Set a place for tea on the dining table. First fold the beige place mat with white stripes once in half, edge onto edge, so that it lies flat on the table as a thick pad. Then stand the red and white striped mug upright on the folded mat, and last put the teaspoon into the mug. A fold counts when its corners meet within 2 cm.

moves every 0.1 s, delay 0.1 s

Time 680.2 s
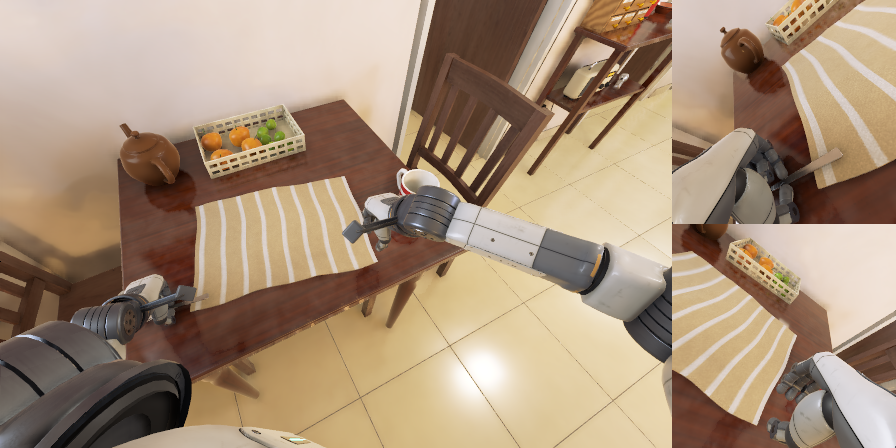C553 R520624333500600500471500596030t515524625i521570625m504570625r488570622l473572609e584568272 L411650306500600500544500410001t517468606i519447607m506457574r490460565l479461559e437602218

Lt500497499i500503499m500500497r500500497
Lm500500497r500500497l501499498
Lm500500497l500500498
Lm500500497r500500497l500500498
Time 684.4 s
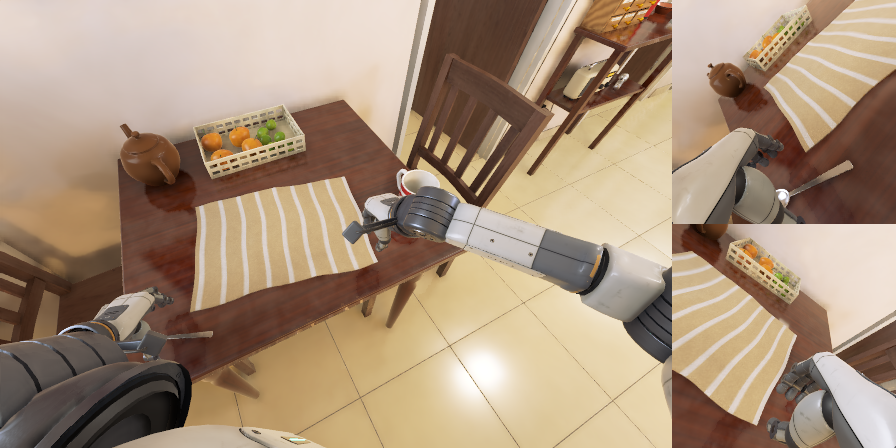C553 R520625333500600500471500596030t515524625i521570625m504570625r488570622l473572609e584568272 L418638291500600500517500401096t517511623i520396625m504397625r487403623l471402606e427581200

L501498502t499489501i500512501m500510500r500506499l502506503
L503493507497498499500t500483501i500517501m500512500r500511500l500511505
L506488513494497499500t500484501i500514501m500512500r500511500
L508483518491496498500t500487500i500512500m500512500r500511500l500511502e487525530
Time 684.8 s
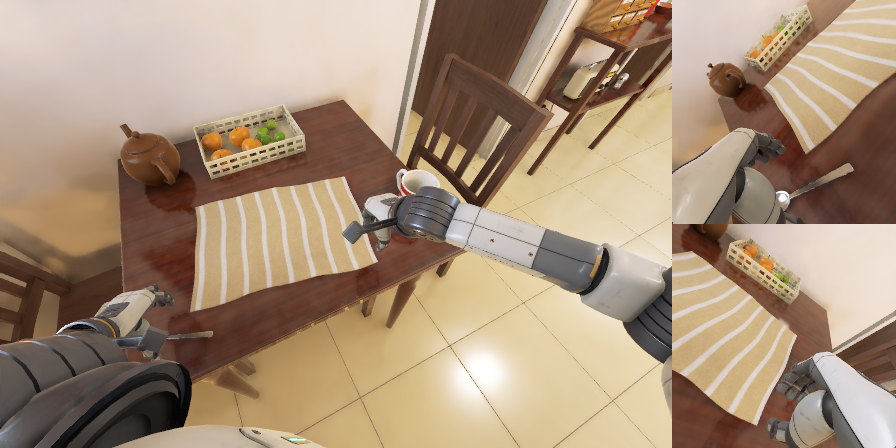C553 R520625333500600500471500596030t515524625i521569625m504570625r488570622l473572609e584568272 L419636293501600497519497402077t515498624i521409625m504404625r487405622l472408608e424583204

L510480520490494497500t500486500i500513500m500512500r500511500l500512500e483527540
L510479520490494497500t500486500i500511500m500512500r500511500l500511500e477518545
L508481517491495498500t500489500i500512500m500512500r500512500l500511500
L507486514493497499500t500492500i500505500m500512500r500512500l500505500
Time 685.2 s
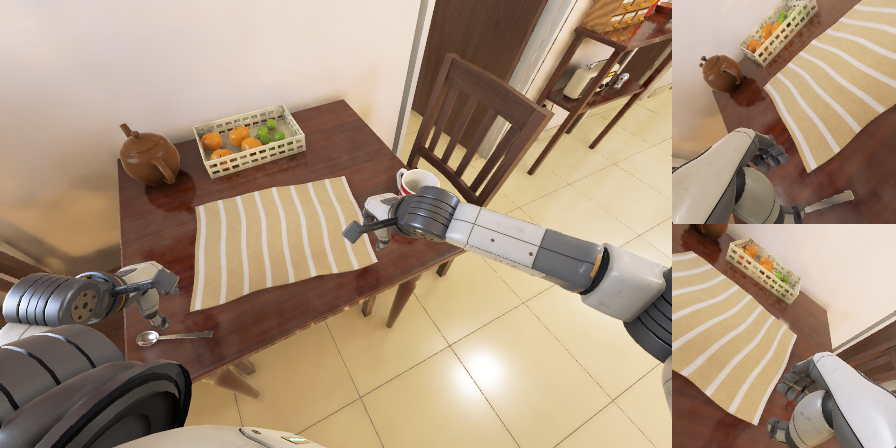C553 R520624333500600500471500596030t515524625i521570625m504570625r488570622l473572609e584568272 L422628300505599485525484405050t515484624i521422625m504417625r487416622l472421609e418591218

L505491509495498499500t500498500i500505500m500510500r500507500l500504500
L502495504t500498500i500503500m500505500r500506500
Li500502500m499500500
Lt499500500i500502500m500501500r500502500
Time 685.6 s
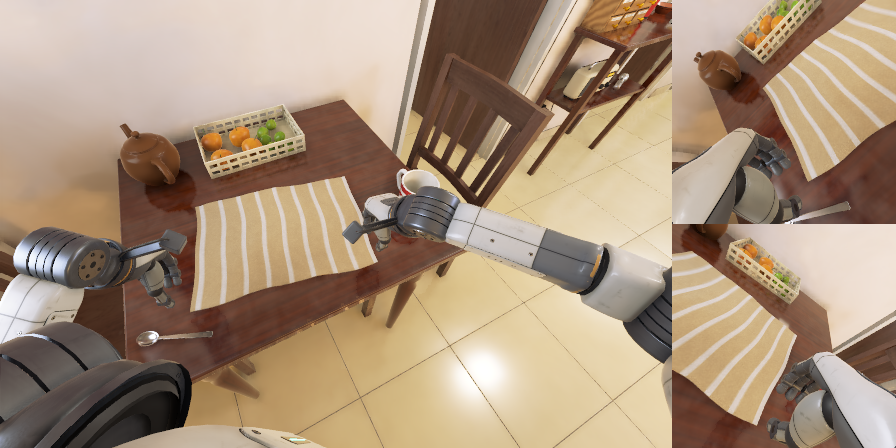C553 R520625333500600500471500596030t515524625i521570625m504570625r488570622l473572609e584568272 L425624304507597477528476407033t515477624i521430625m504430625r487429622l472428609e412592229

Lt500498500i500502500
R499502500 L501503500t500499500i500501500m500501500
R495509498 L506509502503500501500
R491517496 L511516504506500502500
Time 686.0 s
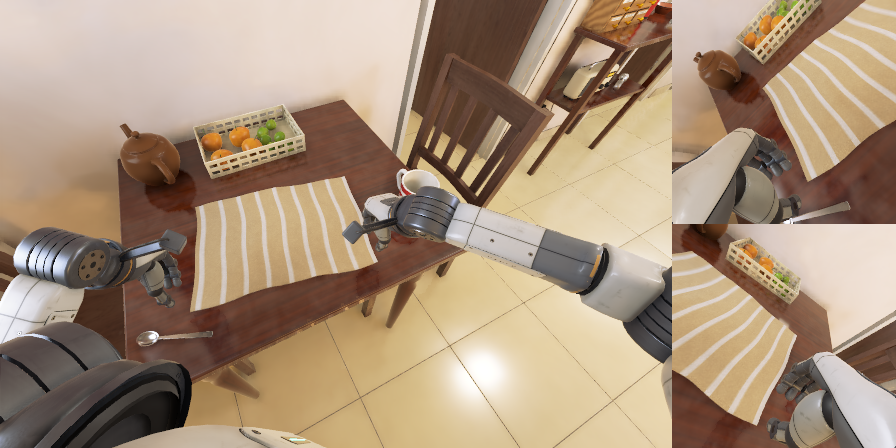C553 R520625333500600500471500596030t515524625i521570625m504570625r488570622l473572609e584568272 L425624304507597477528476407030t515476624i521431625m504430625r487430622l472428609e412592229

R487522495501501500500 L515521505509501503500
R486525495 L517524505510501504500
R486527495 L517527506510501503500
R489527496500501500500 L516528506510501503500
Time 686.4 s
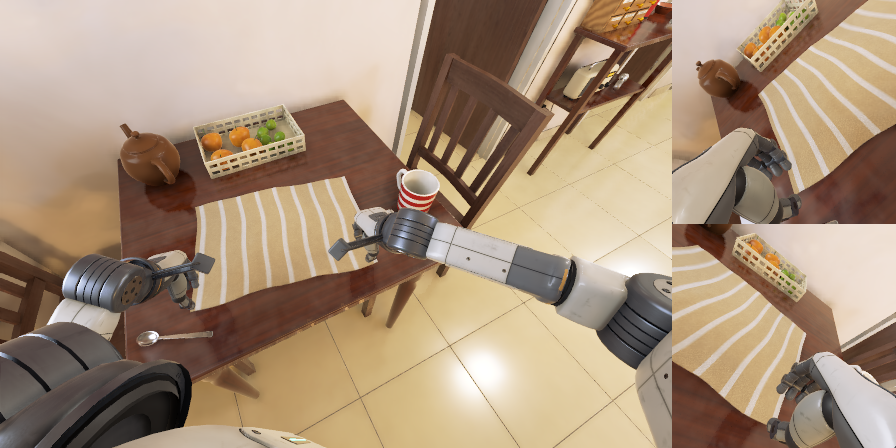C553 R515634331500600500472500596030t515524625i521570625m504570625r488570622l473572609e580574273 L430633306503599489528489405030t515476624i521431625m504430625r487430622l472428609e419595223

R492526497 L511528504507501502500
R496522499 L506524501504501501500
R499517500 L503519500
R499513500 L501514500
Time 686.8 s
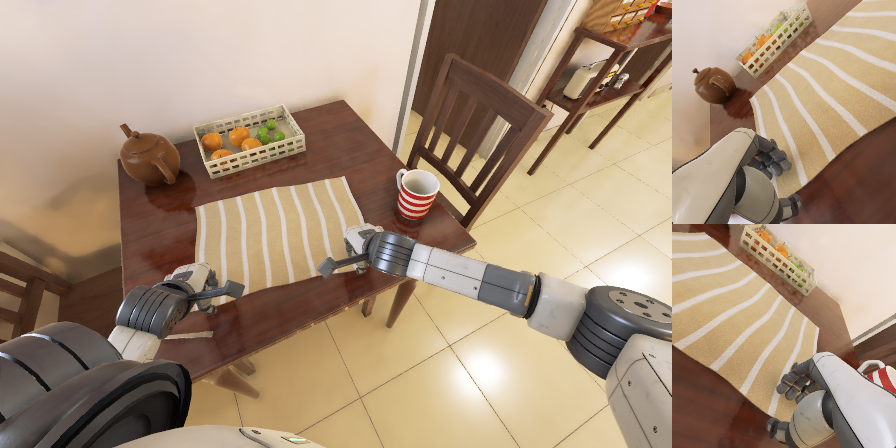C553 R511645330500600500473500596030t515524625i521570625m504570625r488570622l473572609e575580272 L435645309500600499527500404030t515476624i521431625m504430625r487430622l472428609e427598219

R500508500 L500510499
R500506500 L500508498t500499500i501498501
Rt501501500 L500506498i501497501
L500504498
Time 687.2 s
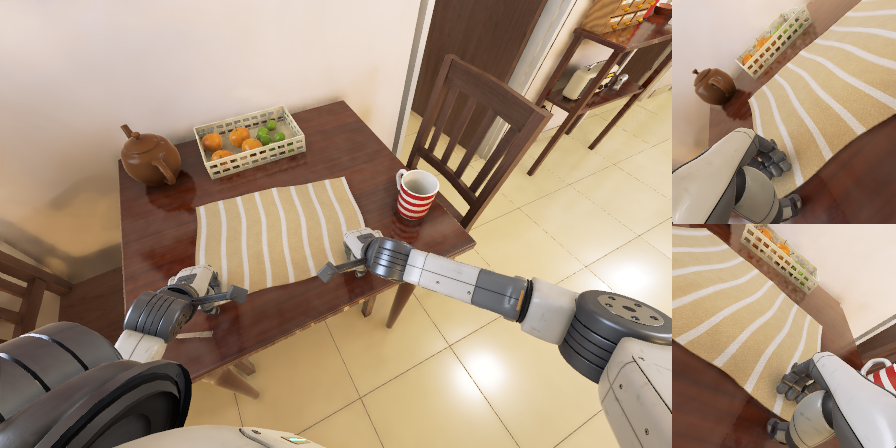C553 R511648330500600501473499596031t514523625i521569625m504569625r488570622l473572609e574582272 L435646310499600502527502404029t515476624i521433625m504431625r487430622l472428609e428599219

R501505499 Lm500499501
Li501497501m500499501
Rt502502500
hold
Rt501507499i500496500m500496500r500494500l500495500 Lt500495500i500504500m500504500r500506500l500505500
Rt501506500 L500504499500500500500m500505500
R501504499i500496500m500495500r500494500l500495500 L500503499502500500500t500495500i500505500m500505500r500506500l500505500
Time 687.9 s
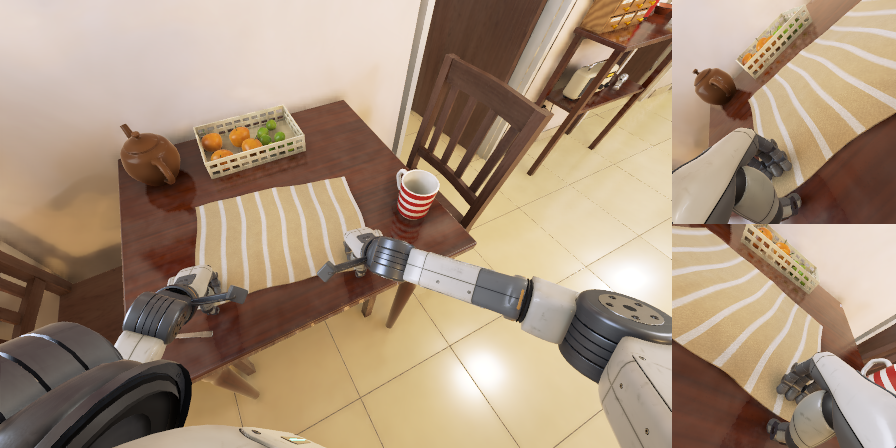C553 R511648330500600501473500596030t514523625i521568625m504568625r488569622l473571609e574581272 L435646309499600502527502404028t515474624i521432625m504432625r487431622l472429609e428599218

Rt501505500i500496500m500495500r500494500l500495500 Lt500495500i500505500m500505500r500506500l500506500
Rt501506500i500496500m500495500r500494500l500495500 L500503499i500505500m500505500r500506500l500506500
R501503500i500496500m500495500r500494500l500495500 Lt501495500i500505500m500505500r500506500l500506500
Rt501507499i500496500m500495500r500494500l500495500 Lt501494500i500505500m500505500r500506499l500506500
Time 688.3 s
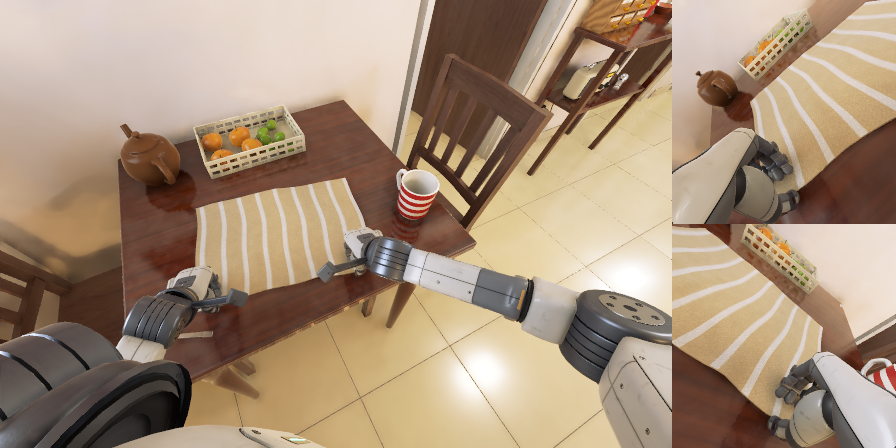C553 R511648330500600500473500596021t514527625i521563625m504563625r488560622l472564609e574581272 L436646309499600504527504404017t514470625i521438626m504438625r487440622l472437610e429598217

Rt500508499i500496500m500495500r500494500l500495500 L499503500t501494500i500506500m500505500r500506499l500506500
Rt500507499i500496500m500495500r500494500l500495500 Lt501492500i500506500m500505500r500506500l501506500
Rt500505500i500496500m500495500r500494499l500495500 L499503500t501491499i500507500m500506500r500505500l501506500
Rt500504500i500496500m500495500r500494499l500494500 Lt501490499i500507499m500506500r500505500l500506500
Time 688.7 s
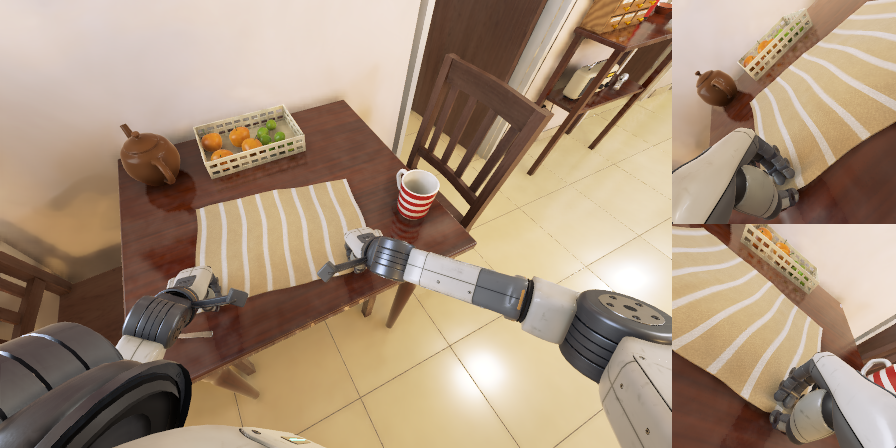C553 R511648330500600501473499596007t515535624i521557625m504556625r487552622l472557609e574581272 L436646309499600504527504404008t514467626i521444626m504445626r487448622l472445610e429598217

R501504498t500505500i500496500m500495500l500494500 Lt501490499i500508498m500506499r500505500l500505500
R501504498t500506500i500496500m500495500l500495500 L499503499t500493499i500504499m500507499
Rt500507500i500495500m500499500 Lt501484495i499509497m500505498
Rt500502499i500494499 Lt503470487i498517493m501509495
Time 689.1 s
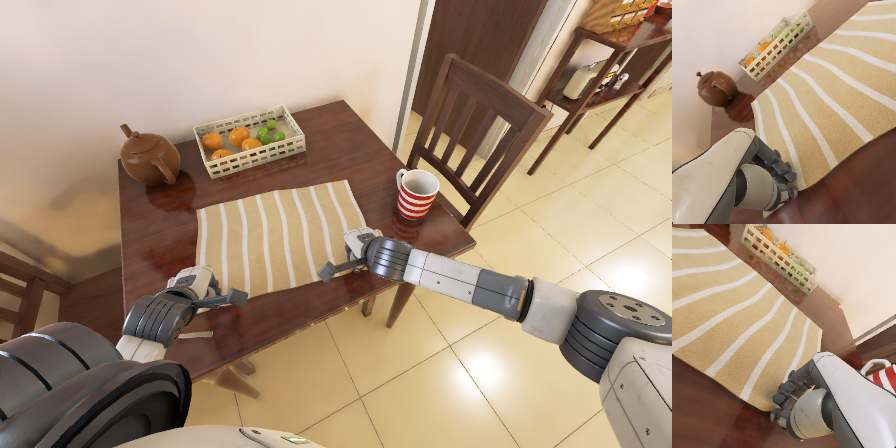C553 R511647330500600501472499596002t515536626i521554626m504553626r487547621l472550610e574581272 L436645309499600504527504404000t515463626i522448626m503448627r487453622l472451610e429598217

Ri500493498 Lt505458478i497524489m502512493
R502504497499501500500t501517495i499491497m500494498 L499502498t505459478i497524488
R503501490499503500500t503532488i498486494m501491496 L499498497498503500500m500512493
R505496482499506500500t506543478i498479489m501488494 L499492497496506500500
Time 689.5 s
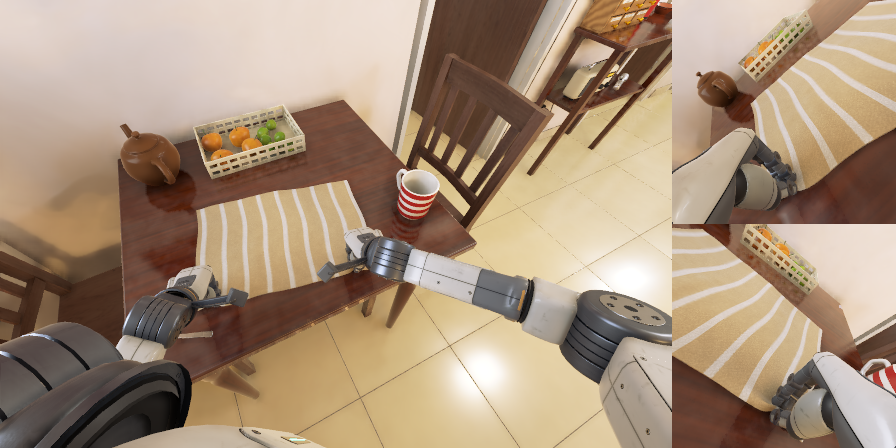C553 R511647330500600501473499596002t515536625i521552626m504553626r487547621l472549609e575581272 L436645309499600504527504404000t516460625i522449626m508448627r487454622l472451610e429598217

R506490473499508500500i498477489 L500485497494509500500
R507483469499510500500 L501479498492511499500
R506477467499512500500t506540478 L501476500489511498500
R505472469499512500500m502488494 L501474503487510498500
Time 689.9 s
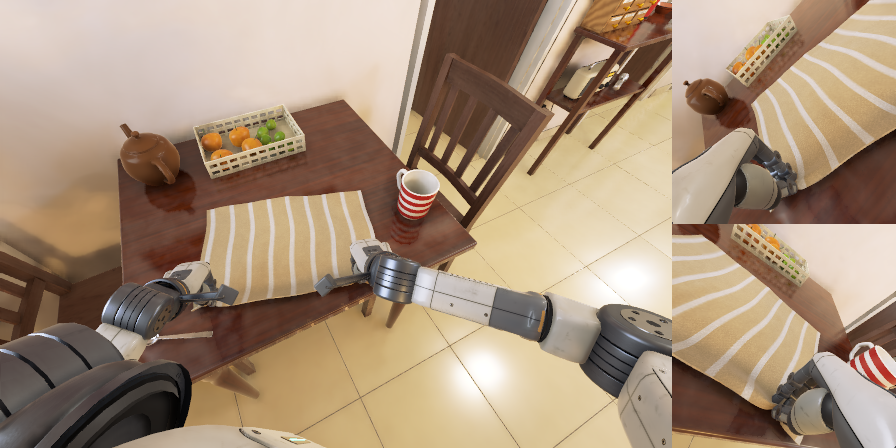C553 R513643319500600500484500599000t514540625i522554627m503553626r487547621l472549609e580583268 L436639307500600496514496401000t516460625i522448626m507448626r487454622l472451610e419594220

R503466482499509499500 L501468509487507499500
R502461497499506499500 L501463515490505499500
R500463512 L500464520498502500500
R500467521m499487493 L500468523504500500500
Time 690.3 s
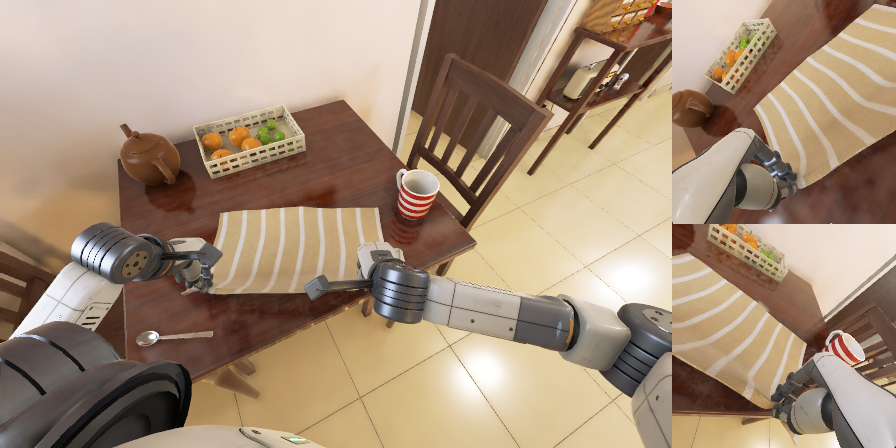C553 R515628311500600500499500600000t515541625i523554626m506553626r487547621l472549609e582580268 L437626310500598478502478402000t516460625i522448626m507448626r487454622l472451610e407591238

R500475522 L500477522508500500500
R500483519 L499485518508500500500
R500492511 L500493509505500500500
L500498503t504461478
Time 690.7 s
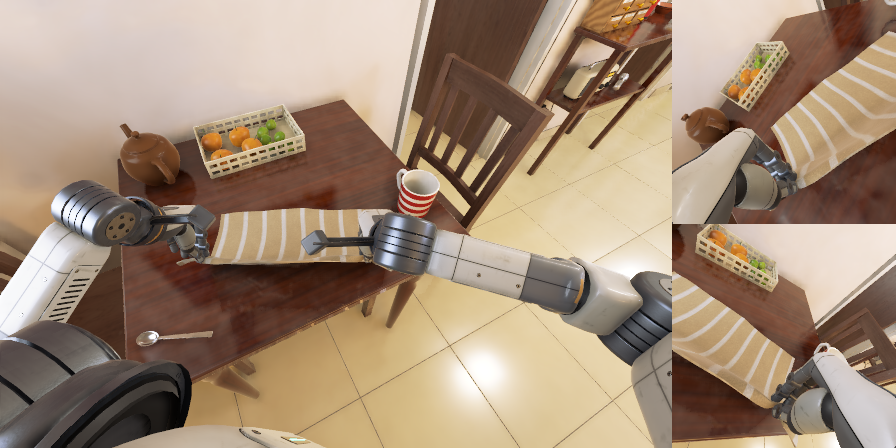C553 R517620317500600499500501600000t515541625i523554627m504553626r487547621l472549609e582576270 L439618317500599487501487401000t516460625i522448626m507448626r487454622l472451610e407593246

hold
hold
hold
hold
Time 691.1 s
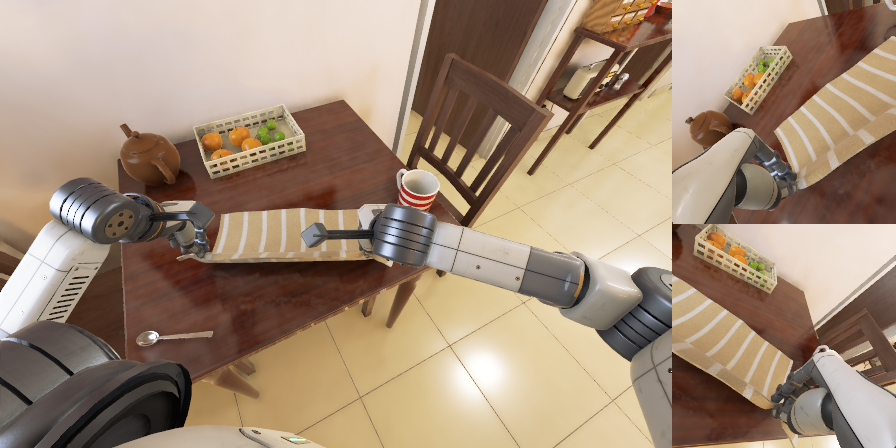C553 R515616320500600499499501600000t515541625i523554627m504553626r487547621l472549609e580572274 L436614320500599488502488401000t516460625i522448626m507448626r487454622l472451610e405590247

R501501500
hold
hold
R500500502 L500500501501500500500
R500499510e498502501 L500499510502500500500
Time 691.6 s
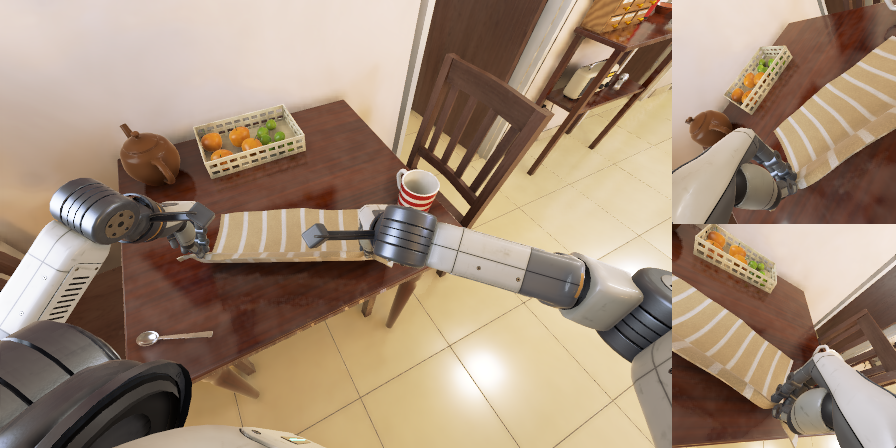C553 R515617320500600499499501600000t515541625i523554627m504553626r487547621l472549609e580572274 L436614320500599488502488401000t516460625i522448626m507448626r487454622l472451610e405590247

R499497521 L499498520504500500500
R498498530501500500500 L499499529506500500500e497496517
R499498537 L499501534506501500500
R499504540 L499506537506500500500
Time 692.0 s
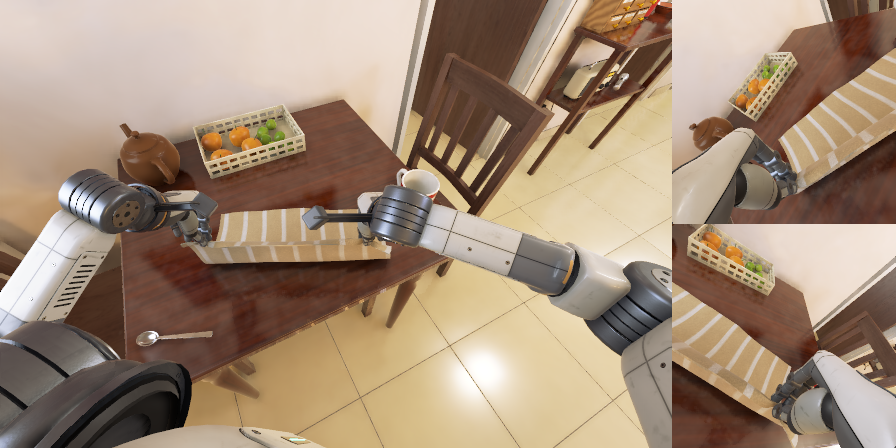C553 R514616329500600499499501600000t515541625i523554627m504553626r487547621l472549609e577572276 L436614328500600494502494400000t516460625i522448626m507448626r487454622l472451610e405589252

R499511540 L499513538505500500500
R499518536501499500500 L500520535
R500524533 L500525532
R500529530 L500529528
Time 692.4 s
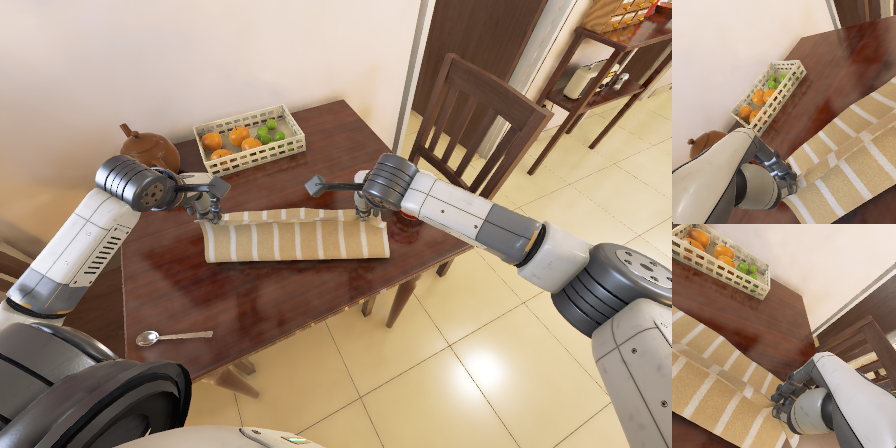C553 R514620346500600499498501600000t515541625i523554627m504553626r487547621l472549609e569571280 L436619344500600500502500400000t516459625i522448626m507448626r487454622l472451610e405588262

R500532527 L500532524
R499534522 L501533520
R500532517 L501531517
R500526513e479503502 L500525512
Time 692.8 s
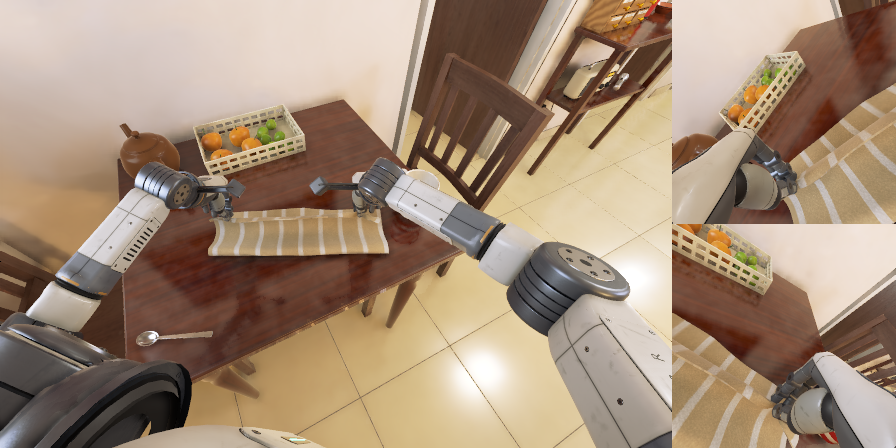C553 R514635358500600499498501600000t515541625i523554627m504553626r487547621l472549609e556575282 L436634356500600500502500400000t516459625i522448626m507448626r487454622l472451610e412593269

R500518510 L500518508
R500509505 L500509504
L500503501
hold
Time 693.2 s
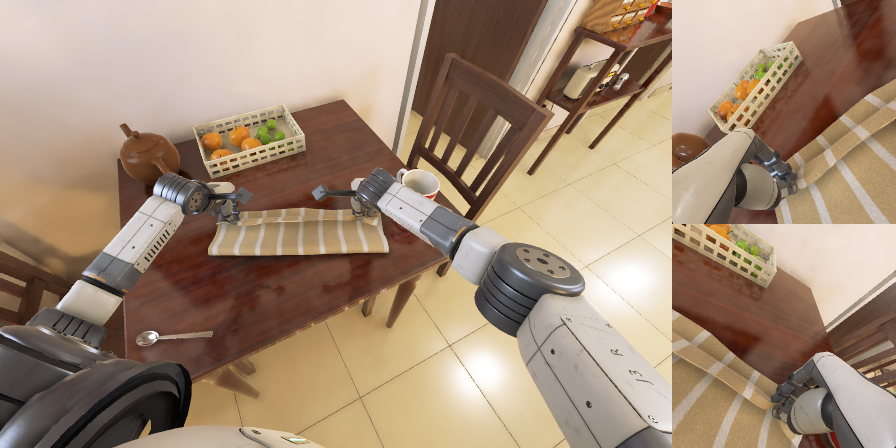C553 R517645359500600500499500600000t515541625i523554627m504553626r487547621l472549609e553578279 L438643358500600500500500400000t516459625i522448626m507448626r487454622l472451610e415598269

hold
R500500500t506538479i496477489 L500499500r500499500
R500498500t504527487i497485493m501493496r500505501l499504500 L500497500t502472486i498515493m498507495r500495500l499495500
R500494500t502505496i498503499m500505498r500511501l499511501 L500494500t500495495i499497499m498494498r500490500l498489501
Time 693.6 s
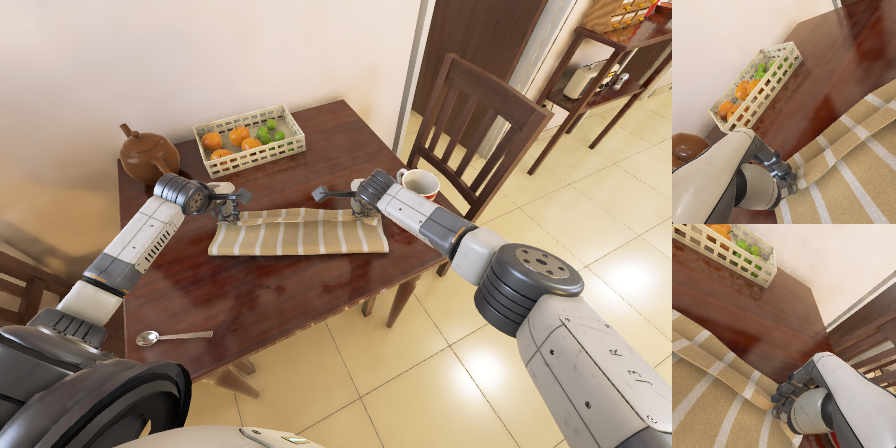C553 R513642361500600500498500600000t514541625i522554627m504553626r487548621l472550609e551575283 L436640360500600500502500400000t516455624i523450626m506450625r487452622l472450610e414594271

R500489500t501488499i499513500m500512499r500516501l500518500 L500490500t499516501i498486500m499487501r499482500l499484500
R500484500t500485500i498514500m500512500r500511500l501512500 L500484500t500520503i496489500m499489501r500486500l501486500
R500481500t500483501i499510498m500510500r500508499l501506499 L500480500t500516503i499489500m499490501r501491500
R500481500t500493501i500502499m500503500r500505499l501504499 L500481501r501496500l501495499
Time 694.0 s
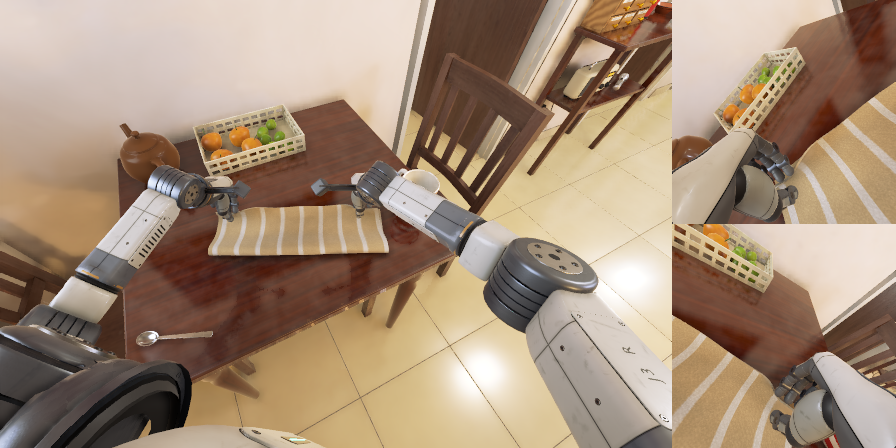C553 R514635362500600500498500600024t515528624i521568626m504566625r487563622l472566610e554572283 L436633359500600500502500400018t515471625i521438625m504437625r487435622l472433610e412592271

R500484500t500499500r500504500 L500484501t500502500i500496500
R500491500 L500490500
R500497500t500501500i500499500
hold
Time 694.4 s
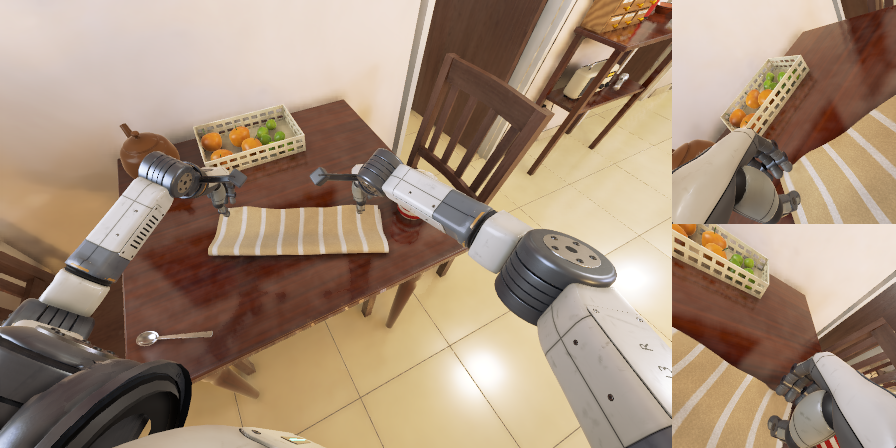C553 R514631362500600500498500600025t515527624i521567625m504566625r487567622l473569609e555570284 L436629360500600500502500400024t515472625i521434625m504434625r488433622l472431609e411591272

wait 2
Lt499505501i499494502m500503498r500501500
Lt499516502i498481503m501516486r501512493l502506499
Lt500529500i496471500m502523467r501523476l505519489
Lt501533497i495470496m502516461r502525457l507529471
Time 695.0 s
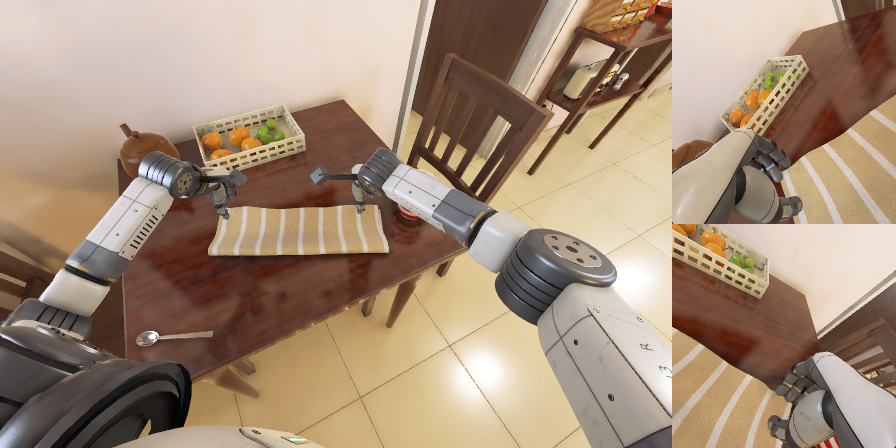C553 R514631362500600500498500600025t515527624i521567625m504566625r487567622l473569609e555570284 L436629360500600500502500400040t514488626i519415628m505451609r489447612l475440606e411591272

Lt501524497i496480496m501506470r500513455l505522461
Li498490497m501500485r501502472l501508466
Lt500505499m500502493r501497491l500501480
Lm500500495r501499497
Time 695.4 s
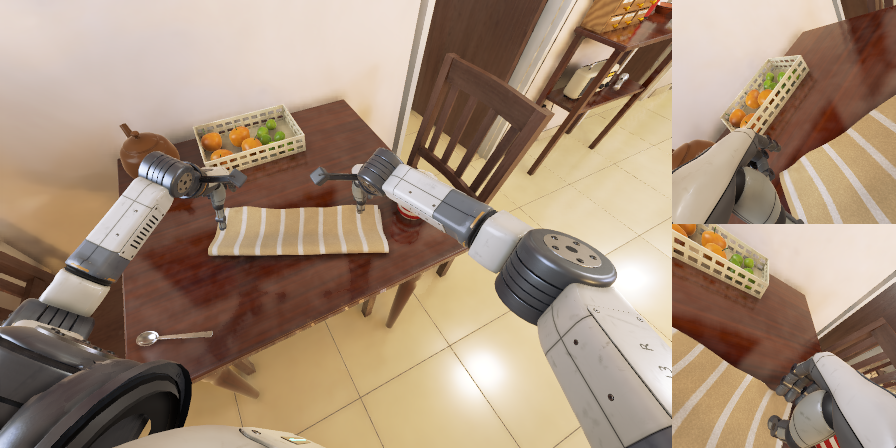C553 R514631362500600500498500600025t515527624i521567625m504566625r487567622l473569609e555570284 L436629360500600500502500400071t515512623i515395624m506457578r490459568l478461563e411591272

Lr500500498
R500497500t500490500i500510500m500510500r500510500l500510500 L499500496t500488501i500515501l500500498
R500489500t500478500i500522500m500520500r500522500l499521500 L498501487500499500500i500518497
R501480500t500468500i500532500m500527501r500525501l500526497 L496501475500498500500t500487501i500516494
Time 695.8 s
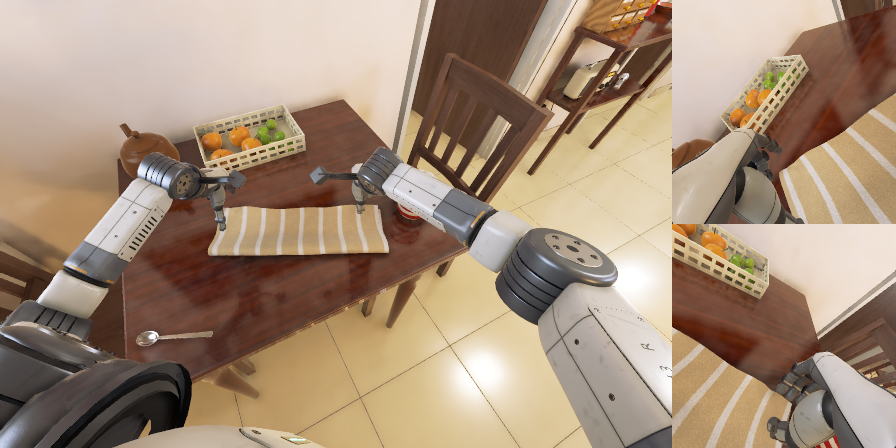C553 R516632359500600500499500600044t515518625i521577626m504576625r487577622l472580610e558572281 L438632355500600500501500400055t515503624i515409624m506456575r490460566l478461560e412594269

R502472500500501500500t500471499i500529499m500529500r500524500l500522494e508482504 L494502464500498500500t500491496i501514483
R507469502500502500500t500481498m500521500r500516499e510478504 L494502458500497500500t500489489i501511486
R518471505501505500500m500511499r500511499l500508496 L493502454500496500500t501488483i501510491
R528477508502508500500r500507499 L493502451499497500500t501490486i501510498
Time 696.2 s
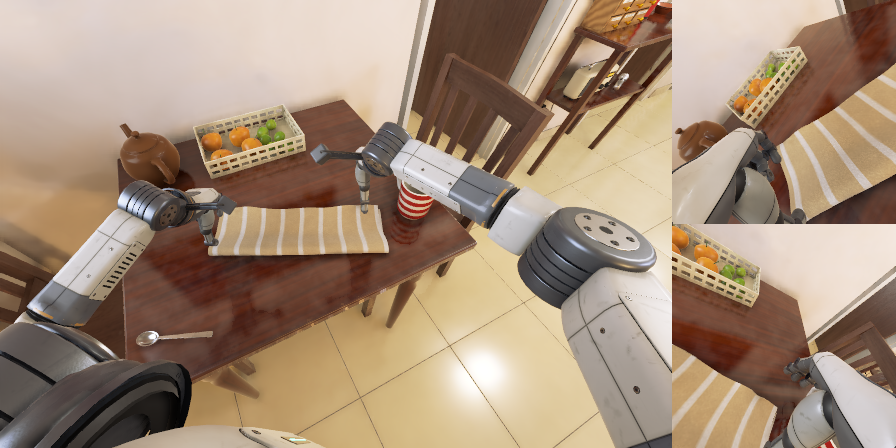C553 R518616363500600501502499600096t515488623i521605624m504606626r487603622l472602604e561561285 L433630339500600501507501400033t516488614i516425608m506456575r490460566l478461559e406591253

R535487511502510500500 L493502450499497500500t501488492i501507500
R538496513502511500500 L492503450499496500500t500489497i500505500
R540500513502511500500 L492503451499496500500t501491499i500501500
R538501512502510499500 L493503452499497501500t500499499i501504498m500500499r500500499
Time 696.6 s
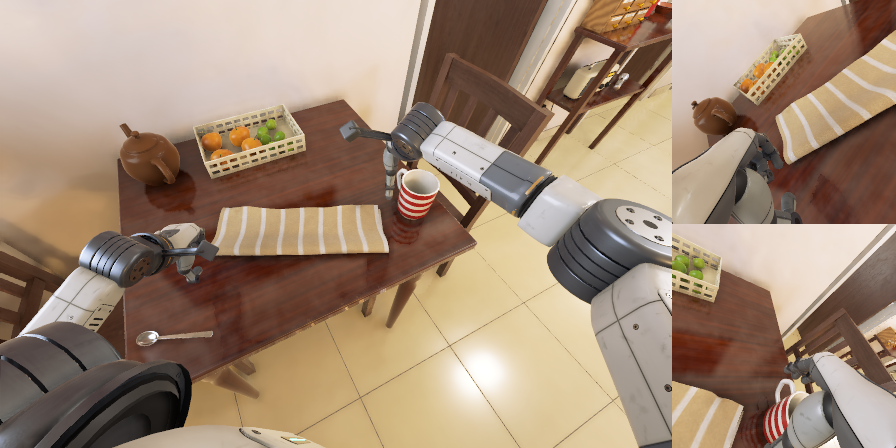C553 R534613368500600504518496598096t515488623i521606624m504606625r487606621l472604602e566559284 L430631317500600500512500401016t517475606i517432608m506456575r490460566l478461559e409589228

R534502511502509499500 L494503455500497501500t499504500i500502500r500501500e525491447
R529502509502508500500 L495502461500498500500t500499501r500501500e535497453
R523501507501507500500 L496502469499498500500r500500501e532497465
R516501505501505499500 L497501479t501496500m500500501e519494478
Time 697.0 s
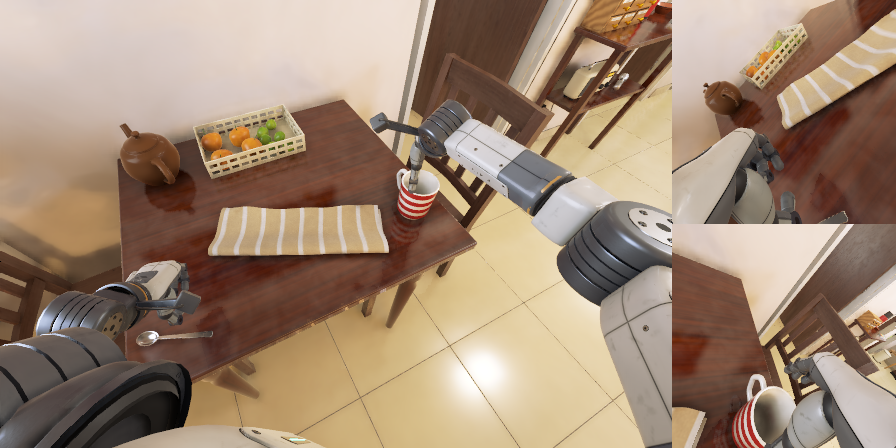C553 R546614372501600506529494595096t515488623i521606624m504606625r487607621l472604602e567559284 L428632301500600501515501401016t517476607i517434607m506457574r490460566l478461559e419587211

L498501490t501496498i501505498m501500500r500499499
R502500501 Lt501490496i502511496m500500497r500500497l501499498
R500500500 Lt500499500i500501500m500499500r500500499l501500500
Li499496502m500500501r500500501
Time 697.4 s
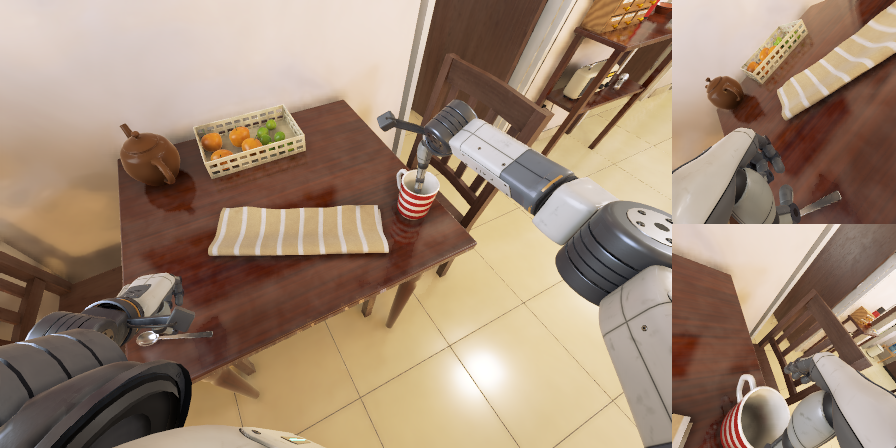C553 R549614373502600507532493594096t515488623i521606624m504606625r487607621l472604602e567559284 L427632297499600500516500401004t518468604i519441605m506456572r490460565l479461558e424585205

Lm500500502
R500504500 Ll500500501
R498513499 Li500499500
R497522498500500501500
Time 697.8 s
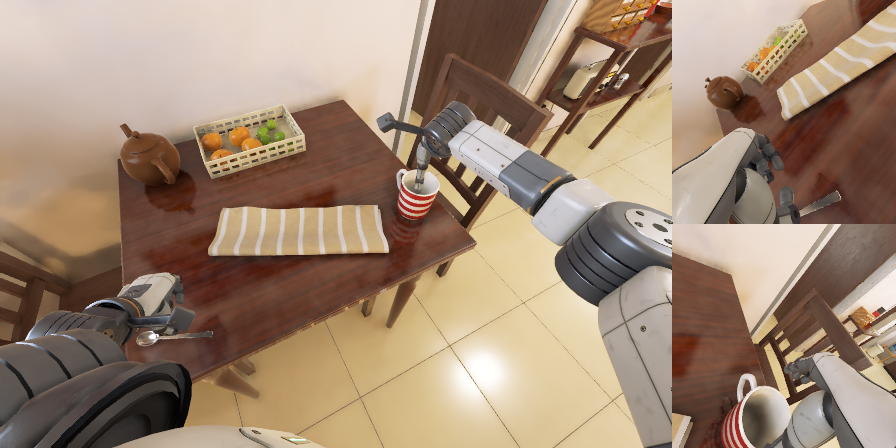C553 R549616373503600506532493594096t515488623i521606624m504606625r487607621l472604602e566561284 L427632297500600500516500401011t517472606i517435608m506456574r490460566l479461560e424585206

R498528499
R499529500
R499524500
R500515500
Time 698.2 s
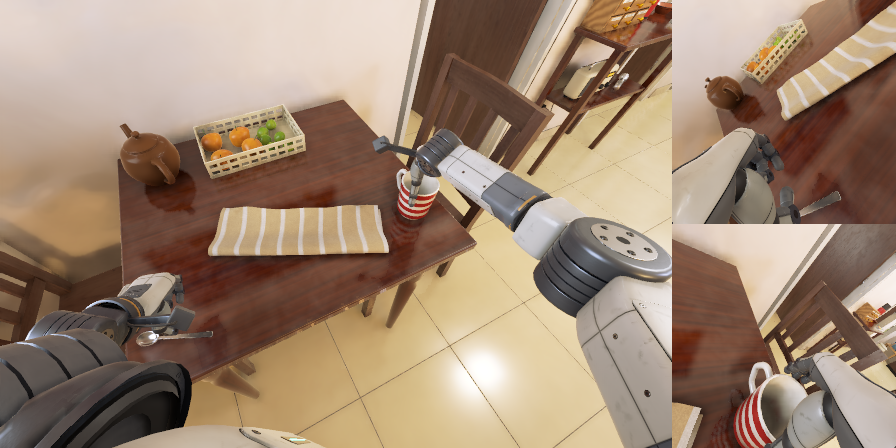C553 R548628373502600506532493594096t515488623i521606624m504606625r487607621l472604602e563566284 L427632297500600500516500401011t517472606i518435608m506456574r490460566l479461560e424585206

R500508500
hold
hold
hold
hold
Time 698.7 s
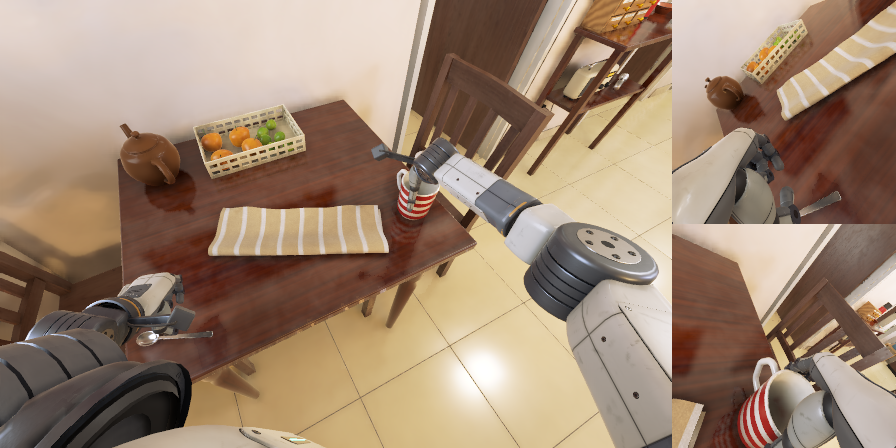C553 R548630372502600507532493594096t515488623i521606624m504606625r487607621l472604602e562567284 L427632297500600500516500401011t517472606i518435608m506456574r490460566l479461560e424585206

hold
R500499500
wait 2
Rt500503501i500495501m500497500r500495500l500498501
Rt500505501i500491501m500495500r500494500l500497502
Rt500504501i500492501m500495500r500494500
Rt500507500i500499500m500495500r500494500
Rt500506500m500495500r500494500l500497502
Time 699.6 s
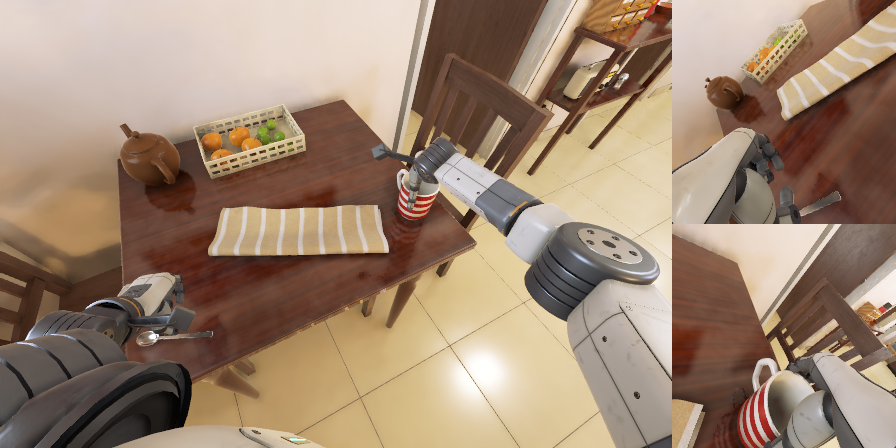C553 R548630373502600507532493594092t515492624i521598625m504601625r487600621l472602604e562567284 L427632297500600500516500401011t517472606i518435608m506456574r490460566l479461560e424585206

Rt500505500m500495500r500494500l500496502
Rt500506500m500495500r500494500
Rt500506500m500501500r500499500l500498501
Rt500506500m500501500l500498501
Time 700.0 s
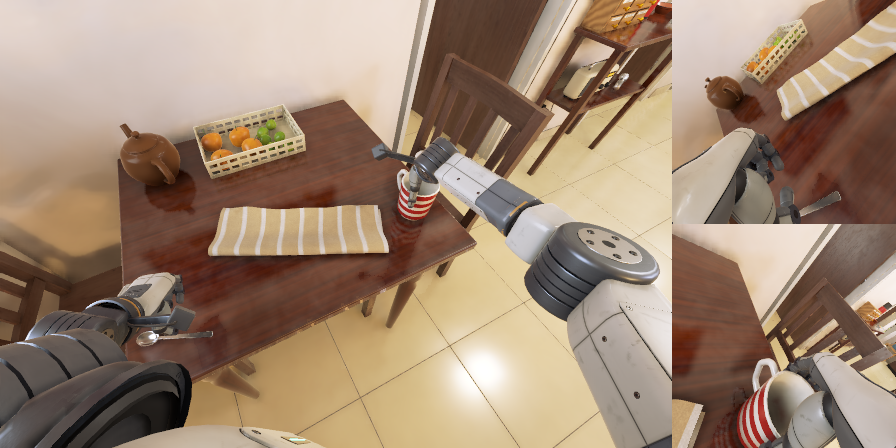C553 R548630373502600507532493594083t515500624i521600625m504596625r487593621l472598606e562567284 L427632297500600500516500401011t517472606i518435608m506456574r490460566l479461560e424585206

Rt500509501i499494501m500497500r500498501l501496502
Rt501520500i499488502m500493500r500496501
Rt501531498i499483502m500490500r501495501
Ri500486502
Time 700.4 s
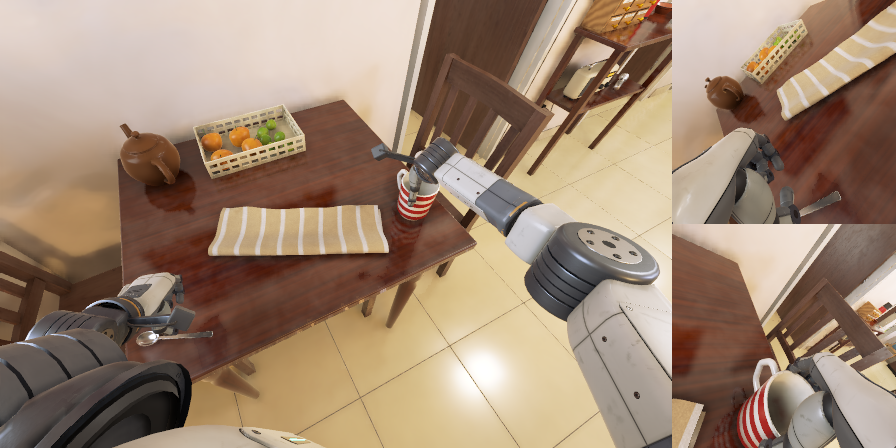C553 R548630373502600507532493594079t516503624i521596626m504596625r487594622l473594607e562567284 L427632297500600500516500401011t517472606i518435608m506456574r490460566l479461560e424585206

Rt501531497i500486501m501489500l500498501
hold
R500500500t500531497i499487501r500496500
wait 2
R500494500
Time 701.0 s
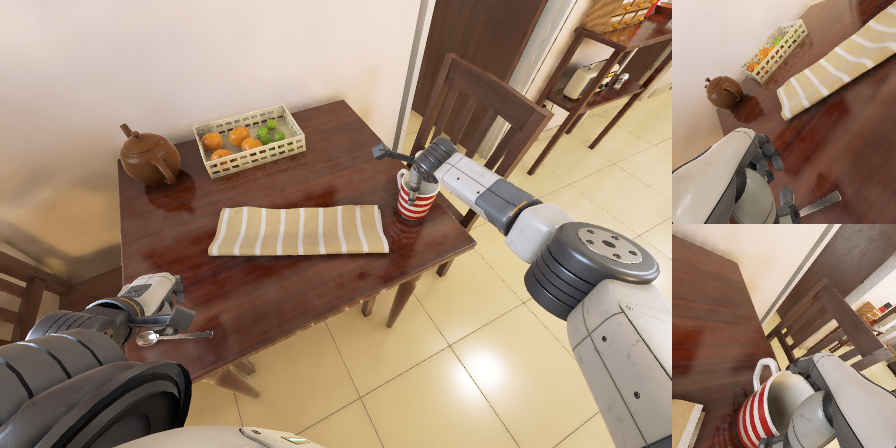C553 R548630373502600506532493594077t516503625i522594626m504596625r487594622l473592608e562567284 L427632297500600500516500401011t517472606i518435608m506456574r490460566l479461560e424585206

R500486500
R498475500
R494468498
R480472494
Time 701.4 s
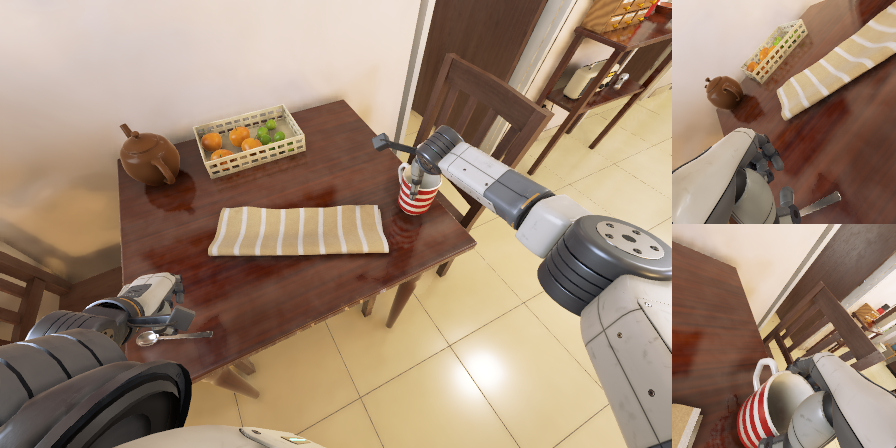C553 R550624369502600507533493594077t516503625i521594626m504596625r487594622l473592608e567566280 L429635296500600500515500401011t517472606i518435608m506456574r490460566l479461560e425588204

R465481489e496495503
R453491486
R451497485
R450500485
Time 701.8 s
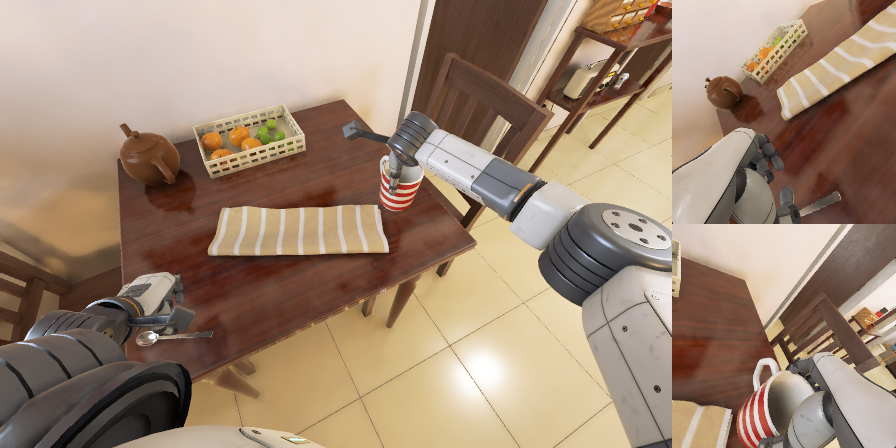C553 R532619364502600507534493594077t516503625i521594626m504596625r487594622l473592608e563564282 L429635296500600500515500401011t517472606i518435608m506456574r490460566l479461560e425588204

R450501485
R450501485
R450501485
R452505486
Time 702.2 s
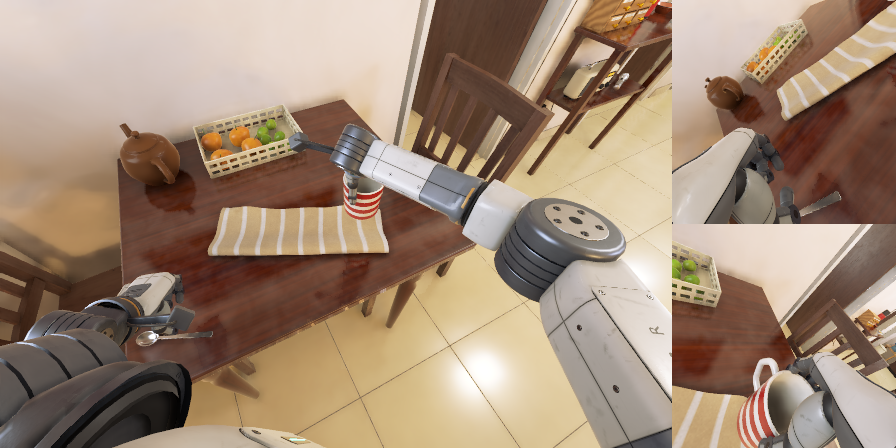C553 R510619357502600507533493594077t516503625i521594626m504596625r487594622l473592608e550565284 L429635296500600500515500401011t517472606i518435608m506456574r490460566l479461560e425588204

R458511488
R472519492
R487524496500499500500
R496522499t499531497r501495500
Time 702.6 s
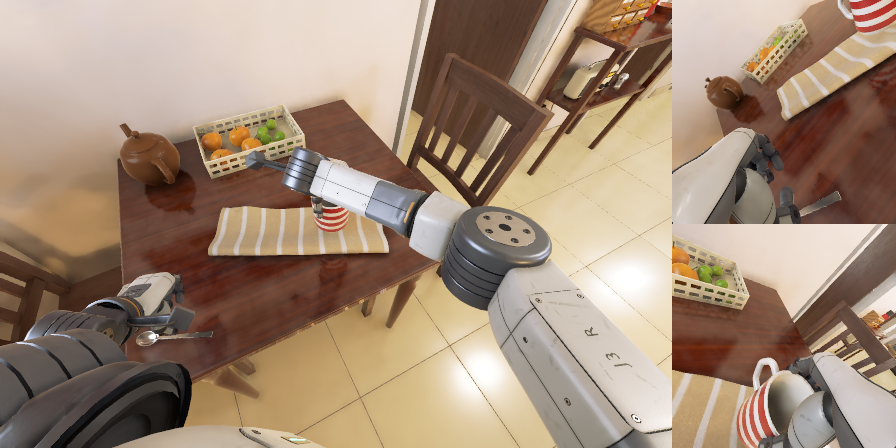C553 R497626354502600506533493594077t516503625i521594626m504596625r487594622l473592608e540567283 L429635296500600500515500401011t517472606i518435608m506456574r490460566l479461560e425588204

R499516499
R500508500
R500502500
hold
